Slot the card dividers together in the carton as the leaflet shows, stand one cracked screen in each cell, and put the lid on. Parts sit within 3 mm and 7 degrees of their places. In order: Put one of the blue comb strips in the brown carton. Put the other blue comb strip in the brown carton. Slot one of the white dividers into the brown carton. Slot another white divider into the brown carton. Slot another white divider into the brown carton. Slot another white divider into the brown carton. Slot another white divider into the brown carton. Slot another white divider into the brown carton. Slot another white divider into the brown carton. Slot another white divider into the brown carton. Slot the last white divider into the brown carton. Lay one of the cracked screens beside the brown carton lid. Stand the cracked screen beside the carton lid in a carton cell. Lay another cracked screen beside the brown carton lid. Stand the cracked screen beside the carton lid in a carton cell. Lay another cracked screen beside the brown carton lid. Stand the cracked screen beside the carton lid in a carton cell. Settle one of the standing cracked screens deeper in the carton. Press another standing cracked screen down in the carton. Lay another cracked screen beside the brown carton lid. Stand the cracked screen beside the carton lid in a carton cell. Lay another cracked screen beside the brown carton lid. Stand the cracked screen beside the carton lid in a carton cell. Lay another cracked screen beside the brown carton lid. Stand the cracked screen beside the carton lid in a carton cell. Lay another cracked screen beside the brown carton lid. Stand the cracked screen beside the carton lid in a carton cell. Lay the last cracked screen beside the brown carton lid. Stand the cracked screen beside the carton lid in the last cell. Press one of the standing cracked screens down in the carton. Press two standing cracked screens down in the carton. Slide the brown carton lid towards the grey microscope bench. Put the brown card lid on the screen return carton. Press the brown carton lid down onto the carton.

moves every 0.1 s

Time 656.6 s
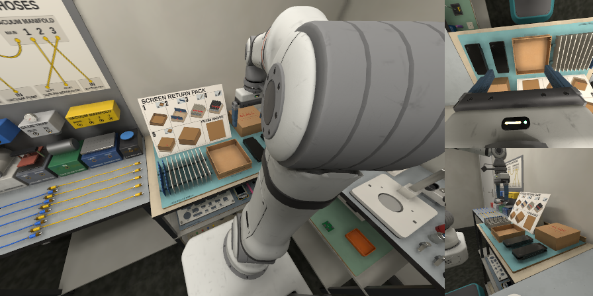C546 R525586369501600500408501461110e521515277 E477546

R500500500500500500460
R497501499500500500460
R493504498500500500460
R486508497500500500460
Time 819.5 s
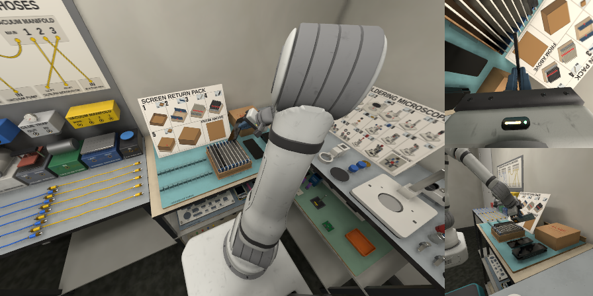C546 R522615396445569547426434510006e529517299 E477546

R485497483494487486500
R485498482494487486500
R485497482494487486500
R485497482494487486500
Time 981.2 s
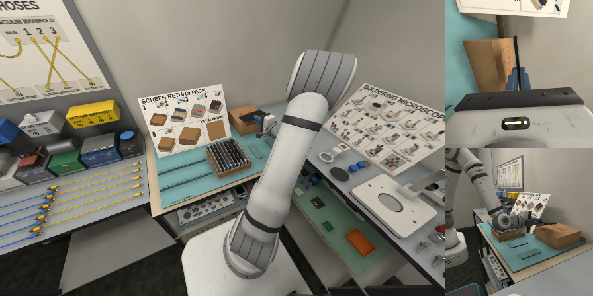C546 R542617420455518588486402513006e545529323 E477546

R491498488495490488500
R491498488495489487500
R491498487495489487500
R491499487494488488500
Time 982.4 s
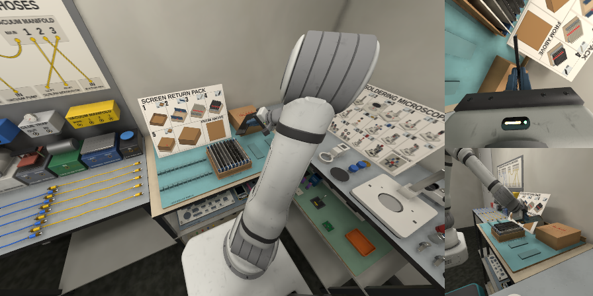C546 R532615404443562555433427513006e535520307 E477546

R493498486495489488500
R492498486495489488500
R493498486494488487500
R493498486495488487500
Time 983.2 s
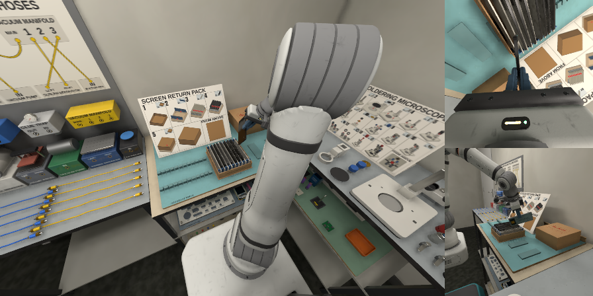C546 R527614392459588525409459494006e528517300 E477546

R495497486495488487500
R495497486495489488500
R495497486495489488500
R495497487494489487500
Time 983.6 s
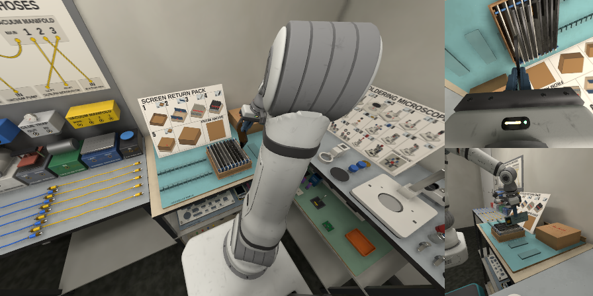C546 R525613387471595515405473483006e525517297 E477546

R495497487494489487500
R496496489495490488500
R496496490496490490500
R496498491496491491500
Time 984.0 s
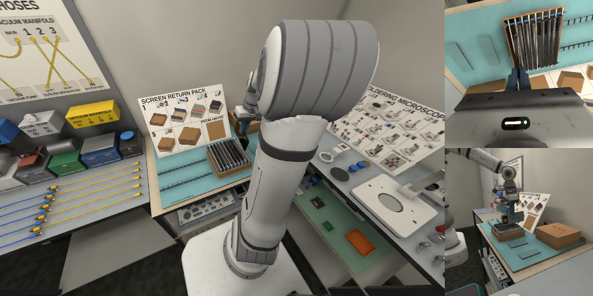C546 R523611382489599503406490468006e523516295 E477546

R497500492497493492500
R498507494498495494500
R499514495498497497500
R499519498
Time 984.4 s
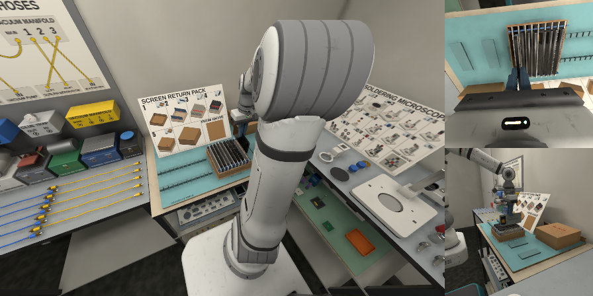C546 R522613379497600500408497461006e522516296 E477546

R500519500
R500515500500500499500
R500511500
hold
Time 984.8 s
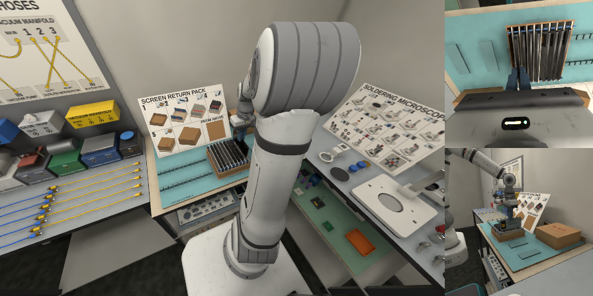C546 R522620379498600498408498461006e522517299 E477546

hold
hold
hold
R502501500
R504503499
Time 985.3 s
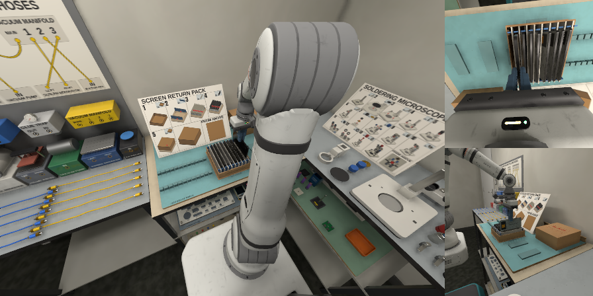C546 R522621379498600499408498461006e522517299 E477546

R503506499
R501507500
R500511500
R500514500
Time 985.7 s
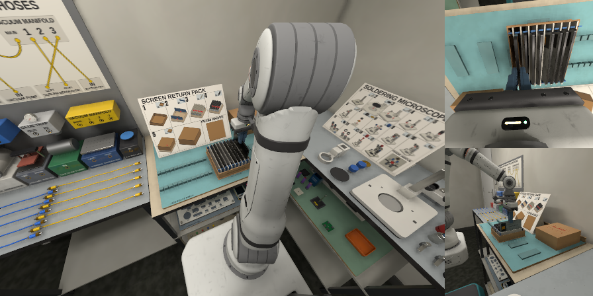C546 R523624379498600499408498461006e522518301 E477546

R500517500
R500517500
R500514500
R500511500
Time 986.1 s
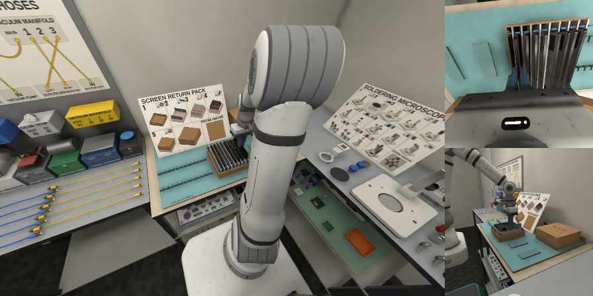C546 R523631379498600498408498461006e522519305 E477546

R500509499
R500508499
R500506500
R500505501
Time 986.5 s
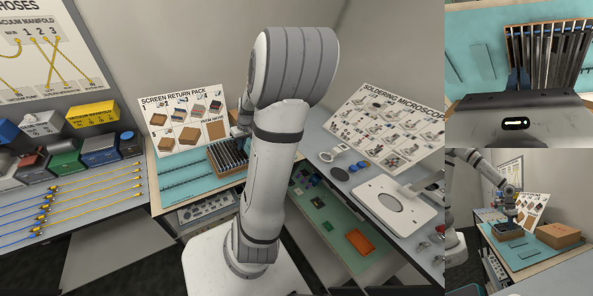C546 R523634379498600498408498461006e522519307 E477546

R500503500
hold
R500500500
hold
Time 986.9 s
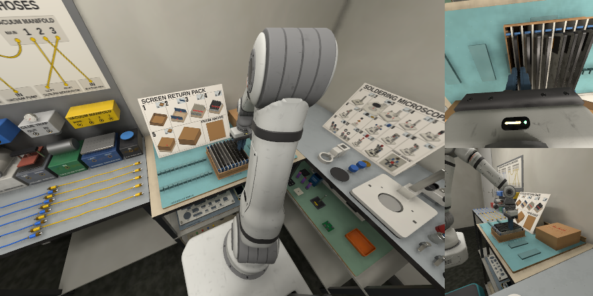C546 R523635379498600499408498461006e522519307 E477546

R500500500500500500514
R500500499500500500504
hold
R500500500
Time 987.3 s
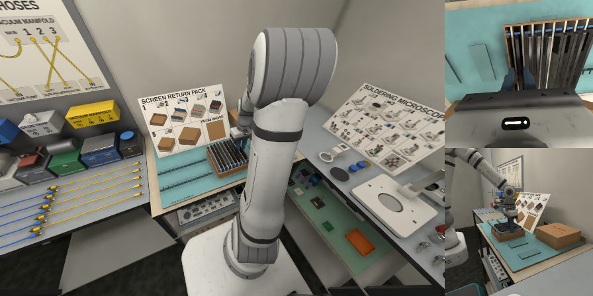C546 R523635379498600499408498461018e522519307 E477546

hold
hold
hold
hold
R500497500
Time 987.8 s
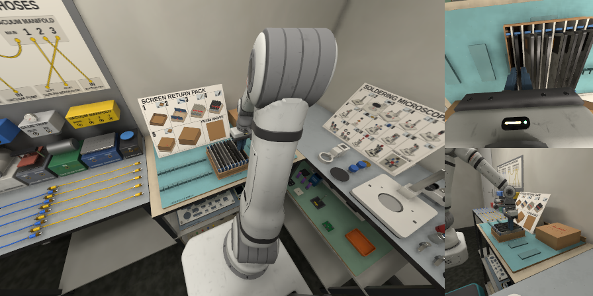C546 R523635379498600499408498461009e522519307 E477546

R500493500
R500491500
R501491501
R501492501
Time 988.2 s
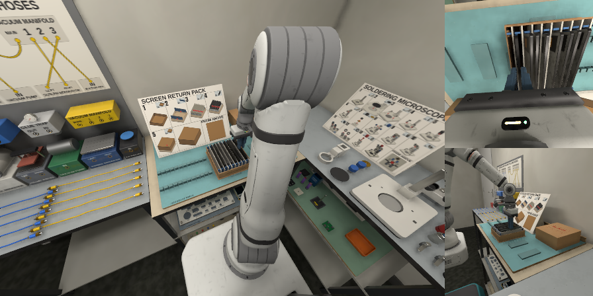C546 R523632379498600499408498461009e522519305 E477546

R500492500
hold
R500498500
hold
hold
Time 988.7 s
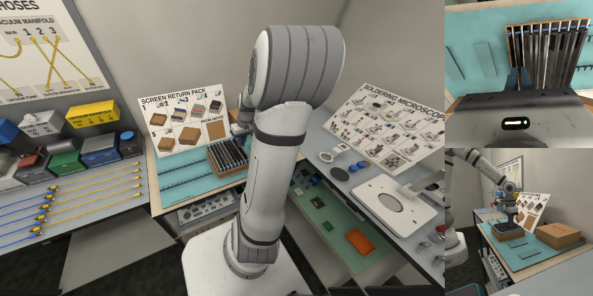C546 R523630379498600499408498461009e522518304 E477546

R499500500500500500534
R498500500501500499500
R498500501501500498500
R498500501501500498500
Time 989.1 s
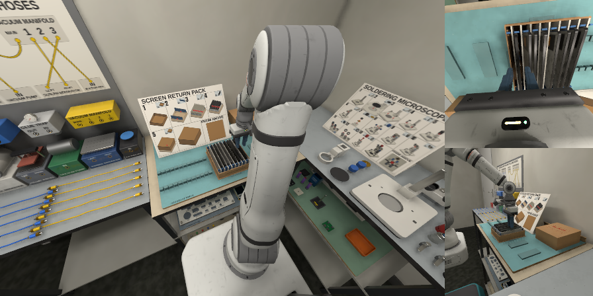C546 R522630379500600500408500461030e522518304 E477546

R499501501
R500502500
hold
R501501500
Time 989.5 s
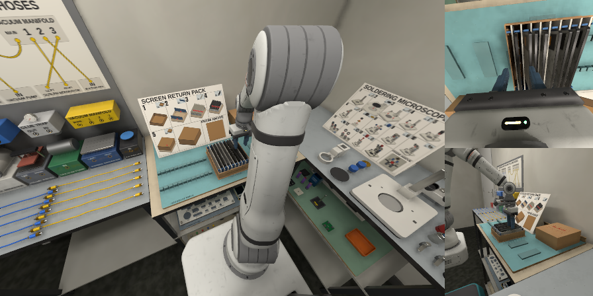C546 R522631379500600500408500461043e522518304 E477546

hold
hold
R500500500
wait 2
R500502500
R500503500
R500504500
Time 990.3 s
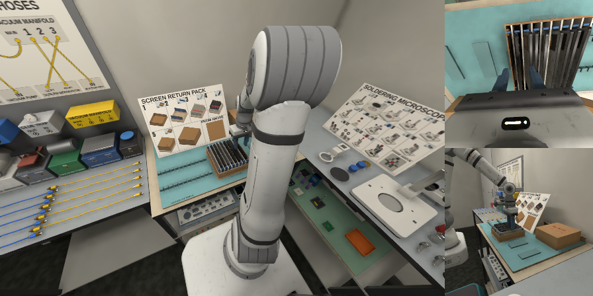C546 R522632379500600500408500461043e522519305 E477546

R500503500
R501502501
R502502501
R502502501
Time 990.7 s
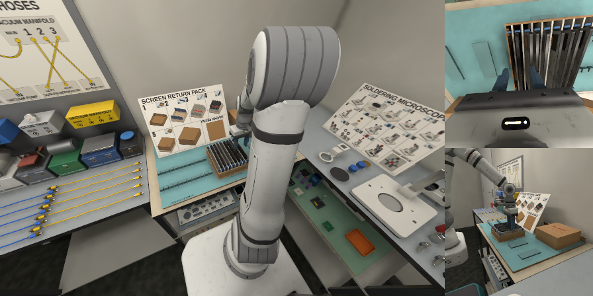C546 R523632380500600500408500461043e522519306 E477546

R502502501
R503502501
R503502501
R502502501
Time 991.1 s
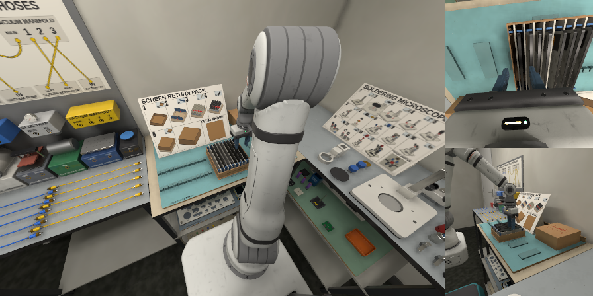C546 R523632380500600500408500461043e522519306 E477546

R502502501
R502502501
hold
hold
R500500500
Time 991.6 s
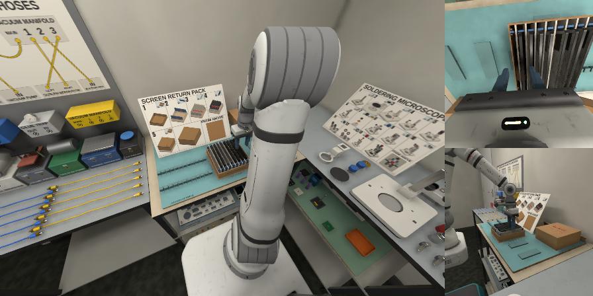C546 R524632380500600500408500461043e522519306 E477546

R500498500
R500497500
R500495500
R500495500
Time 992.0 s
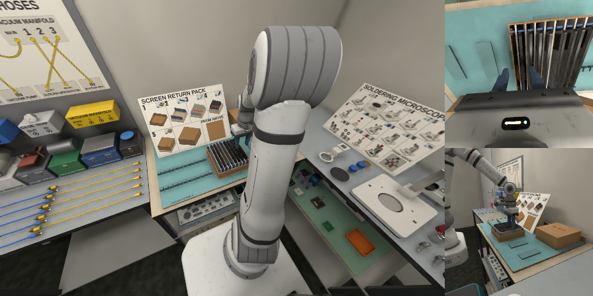C546 R524631380500600500408500461043e522519305 E477546

R499494500
R495494498
R490495496500500500466
R482497492
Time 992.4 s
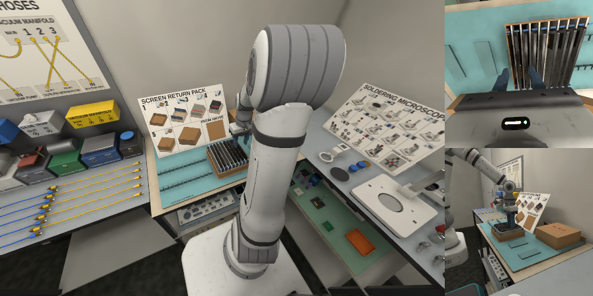C546 R522629380500600500408500461043e522518303 E477546

R475499489
R470499487
R469500487
R469500487500500500500
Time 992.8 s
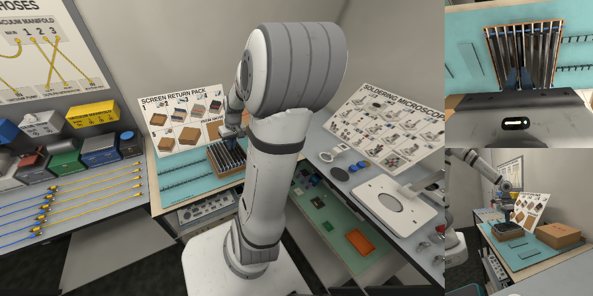C546 R509629374501600500408501461008e519517299 E477546

R471500488
R479500491
R487501494
R495503498
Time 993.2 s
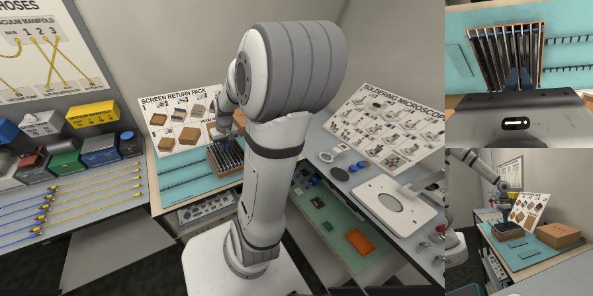C546 R501629370501600500408501461008e517517297 E477546

R499504500
R502506501
R502505501
R501503500
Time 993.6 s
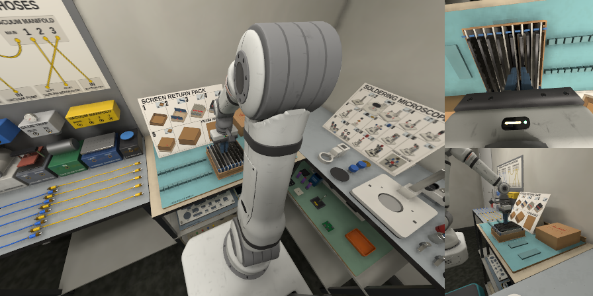C546 R502631371501600500408501461008e517517298 E477546

hold
hold
hold
R500501500
R500502500
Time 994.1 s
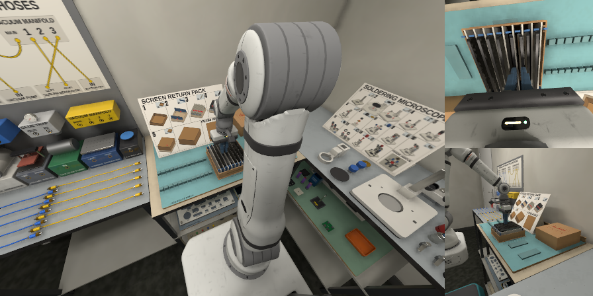C546 R502632371501600500408501461008e517517298 E477546

R500503500
R500503500
R501503500
hold
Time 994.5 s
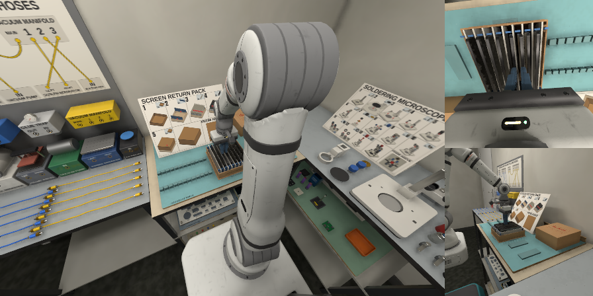C546 R502632371501600500408501461008e517517299 E477546

R502503500
R502503500
R502503501
R502503501
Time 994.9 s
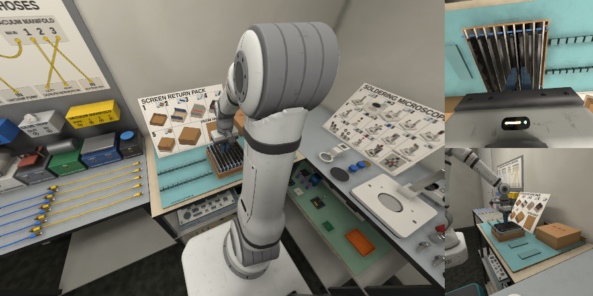C546 R503632371501600500408501461008e517517299 E477546

R502503501
R502503500
R502503500
hold
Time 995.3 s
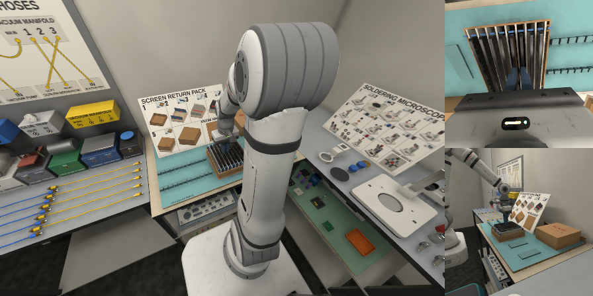C546 R503632372501600500408501461009e517517299 E477546

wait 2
R500501500
R500500500
R500499500
R500497500
R500496500
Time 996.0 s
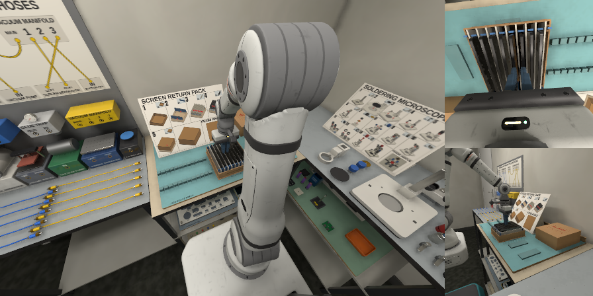C546 R503632371501600500408501461008e517517299 E477546

R500495500
R500495500
R500494500
hold
